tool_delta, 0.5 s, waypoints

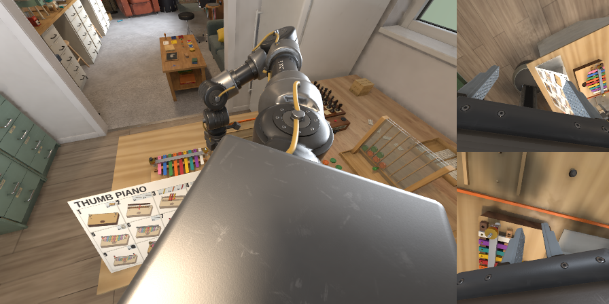R -42 594 450, 0 100 0, 68 0 -73, 30. L -569 221 59, 0 100 0, 41 0 91, 110. Head -66 52. Camera 1500, 0 79 62, 100 0 0

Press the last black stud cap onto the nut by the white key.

R562603556500500480500 L500500500 E501500
